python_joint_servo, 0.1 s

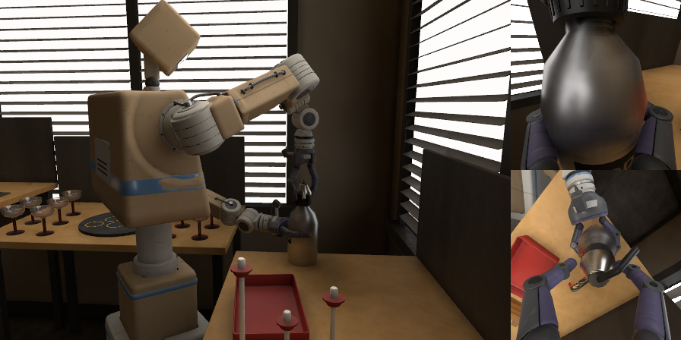R joints 116 0 -120 73 -68 33 153, 448 -105 1004, 0 1 -100, 98 17 0, 59, tips 0 -38 146, 0 38 146. L joints 31 1 -60 57 -6 21 114, 464 -131 889, 47 -88 1, -88 -47 0, 65, tips 0 43 145, 0 -38 145. Torso joints 523. Base. Camera -295 -1030 1286, 52 84 -17, 85 -52 -1
right.servo_j([2.026, -0.007, -2.092, 1.272, -1.186, 0.573, 2.674])
right.gripper.move(0.059)
right.move_thumb(0.000, -0.038, 0.146)
right.move_index(0.000, 0.038, 0.146)
left.servo_j([0.532, 0.015, -1.045, 0.998, -0.097, 0.360, 1.983])
left.gripper.move(0.065)
left.move_thumb(0.000, 0.043, 0.145)
left.move_index(0.000, -0.038, 0.145)
torso.move(0.523)
base.move(0.000, 0.000, 0.000)

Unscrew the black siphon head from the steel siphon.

right.servo_j([2.033, -0.011, -2.106, 1.280, -1.168, 0.578, 2.647])
right.gripper.move(0.058)
right.move_thumb(0.000, -0.036, 0.146)
right.move_index(0.000, 0.035, 0.146)
left.servo_j([0.532, 0.016, -1.045, 0.999, -0.097, 0.360, 1.983])
left.gripper.move(0.050)
left.move_thumb(0.000, 0.004, 0.134)
left.move_index(0.000, 0.019, 0.118)
